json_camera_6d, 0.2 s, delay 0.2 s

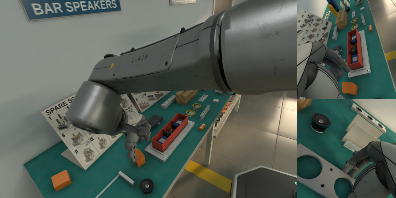R 576 -103 1168, 10 87 49, -69 -29 66, 56, tips 13 14 134, 25 86 135, 7 87 135, -11 44 66. L -25 142 463, 11 86 49, -30 50 -81, 66, tips 12 -10 134, 26 -92 135, 7 -92 135, -11 -44 71. Base. Camera 565, -11 -87 -49
{"right": {"position": [0.576, -0.103, 1.168], "rotation": [-0.713, 0.406, -0.572, -0.693, -0.286, 0.661], "gripper": 0.056, "thumb": [0.013, 0.014, 0.134], "index": [0.025, 0.086, 0.135], "middle": [0.007, 0.087, 0.135], "ring": [-0.011, 0.044, 0.066]}, "left": {"position": [-0.025, 0.142, 0.463], "rotation": [0.947, 0.056, -0.317, -0.302, 0.499, -0.812], "gripper": 0.066, "thumb": [0.012, -0.010, 0.134], "index": [0.026, -0.092, 0.135], "middle": [0.007, -0.092, 0.135], "ring": [-0.011, -0.044, 0.071]}, "base": [0.000, 0.000, 0.000]}

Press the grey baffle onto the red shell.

{"right": {"position": [0.572, -0.111, 1.167], "rotation": [-0.713, 0.406, -0.571, -0.693, -0.286, 0.662], "gripper": 0.042, "thumb": [0.013, 0.022, 0.133], "index": [0.026, 0.082, 0.135], "middle": [0.007, 0.083, 0.134], "ring": [-0.011, 0.045, 0.062]}, "left": {"position": [-0.025, 0.142, 0.463], "rotation": [0.947, 0.056, -0.317, -0.302, 0.499, -0.812], "gripper": 0.066, "thumb": [0.012, -0.010, 0.134], "index": [0.026, -0.092, 0.135], "middle": [0.007, -0.092, 0.135], "ring": [-0.011, -0.044, 0.071]}, "base": [0.000, 0.000, 0.000]}
